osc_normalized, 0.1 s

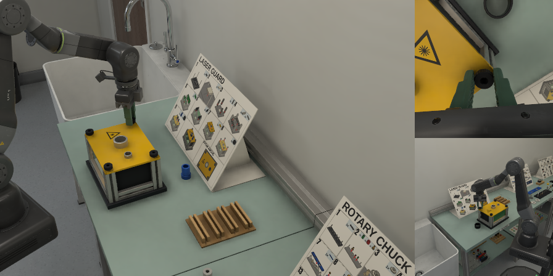R 519 -71 1029, 0 0 -100, 83 55 0, 25. Base. Camera -313 -1235 1923, 59 58 -57, 69 -72 -1

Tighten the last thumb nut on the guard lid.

[0.001, 0.001, -0.006, 0.001, -0.004, -0.300, 1.00, 0.000, 0.000, 0.000]
